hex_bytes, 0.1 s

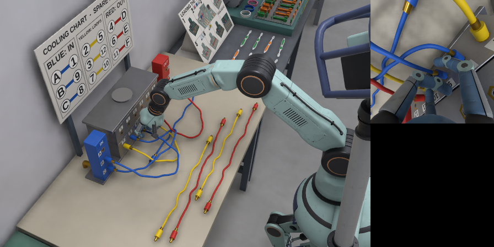R -170 1107 1017, -34 93 12, -87 -36 33, 30, tips 0 28 103, 19 1 141, -21 3 138. Base. Camera 2014, -1 72 69, 100 1 0

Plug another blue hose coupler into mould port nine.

8027FA73F8027EC825ED58006E68BA7E88437BB8297F47D2800800800
